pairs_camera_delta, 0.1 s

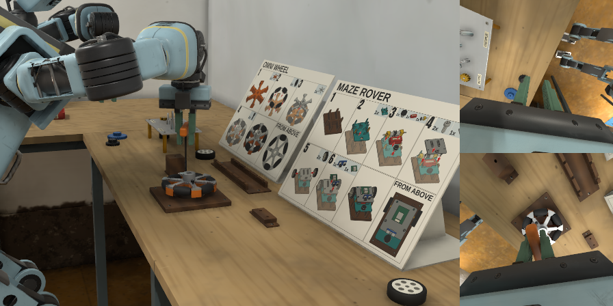R -100 -32 1269, -2 97 26, 100 4 -7, 15. L -355 -160 1625, -1 97 26, -87 12 -48, 26. Base. Camera 430, 2 -97 -26

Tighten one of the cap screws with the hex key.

R: rotation rx=+0.5 ry=-27.5 rz=-7.3 grip=-15 | L: position x=+0 y=+0 z=+0 | base forward=+0 left=+0 turn_left=+0.0
